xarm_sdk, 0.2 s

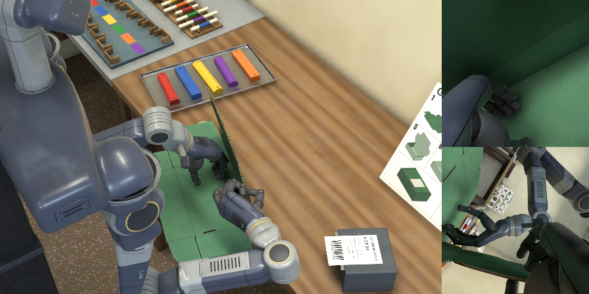R 377 -120 151, 69 72 -8, -71 70 7, 16, tips 17 26 106, 17 70 108, 6 44 74, -10 40 66, -22 39 60. L 388 52 18, -3 0 -100, -99 15 3, 40, tips 15 -19 125, 21 -74 125, 4 -75 125, -12 -75 122, -28 -77 109. Base. Camera -173 -942 1259, 37 61 -70, 84 -55 -3
right.set_servo_cartesian([377.4, -119.8, 151.4, 141.8, 83.9, -172.5])
right.set_gripper_position(144)
right.move_thumb(16.6, 25.5, 105.8)
right.move_index(16.8, 70.0, 108.0)
right.move_middle(5.9, 43.5, 74.1)
right.move_ring(-10.0, 40.3, 66.2)
right.move_little(-21.6, 39.2, 59.8)
left.set_servo_cartesian([388.3, 51.9, 18.3, 178.1, -0.1, -98.9])
left.set_gripper_position(354)
left.move_thumb(15.1, -19.1, 124.6)
left.move_index(21.1, -73.7, 125.3)
left.move_middle(4.1, -74.6, 125.3)
left.move_ring(-12.3, -74.8, 121.7)
left.move_little(-27.8, -76.9, 109.3)
base.move(0.0, 0.0, 0.0)

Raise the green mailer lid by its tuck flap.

right.set_servo_cartesian([399.5, -126.3, 151.6, 147.1, 81.9, -169.7])
right.set_gripper_position(126)
right.move_thumb(16.8, 27.9, 104.8)
right.move_index(16.9, 69.3, 107.7)
right.move_middle(5.9, 43.5, 74.2)
right.move_ring(-10.1, 40.4, 65.8)
right.move_little(-20.8, 38.8, 59.2)
left.set_servo_cartesian([388.0, 52.9, 10.3, 176.8, 0.1, -98.6])
left.set_gripper_position(413)
left.move_thumb(15.2, -18.9, 124.8)
left.move_index(20.1, -84.6, 126.3)
left.move_middle(4.1, -76.2, 126.3)
left.move_ring(-12.4, -75.0, 121.8)
left.move_little(-27.8, -77.7, 109.2)
base.move(-0.2, -0.2, 0.0)
